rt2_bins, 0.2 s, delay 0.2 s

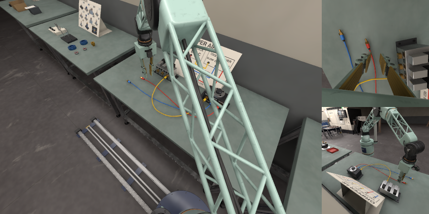R 572 838 69, -1 -1 -100, 94 -33 0, 34. Base. Camera 35 257 730, 44 37 -82, 65 -76 0

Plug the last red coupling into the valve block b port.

0 122 138 125 128 128 157 206 128 128 128
